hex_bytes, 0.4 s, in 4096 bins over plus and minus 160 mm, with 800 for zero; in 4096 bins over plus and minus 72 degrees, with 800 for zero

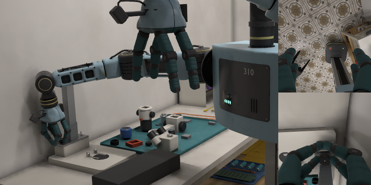R -315 483 1541, 9 99 11, -80 0 61, 0, tips 18 -8 127, 19 4 126, -19 18 131, -19 -17 131. L 35 137 770, 0 100 0, -47 0 88, 112, tips 19 66 131, 19 -66 131, -19 -66 131, -19 66 131. Base. Camera 567, -1 20 98, 100 5 0

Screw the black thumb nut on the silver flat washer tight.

7FF83380082D80393CFFF8007F180980081C80F80080F8068007EE80A800800800800800800000800800800800800800800800800800800800800800800
